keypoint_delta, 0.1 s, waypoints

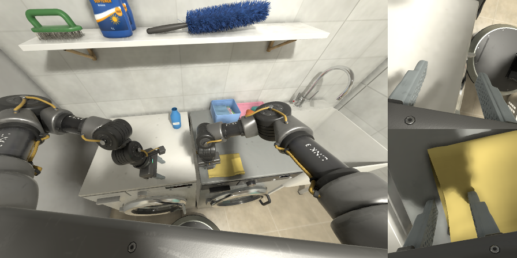R 87 689 306, 15 99 7, 98 -16 12, 40. L -147 580 242, 36 93 11, 12 7 -99, 63. Base. Head 5 50. Camera 1006, 0 77 64, 100 0 0

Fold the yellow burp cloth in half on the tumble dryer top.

R506499500502499501490502500 L500500500 B500500500 E498500
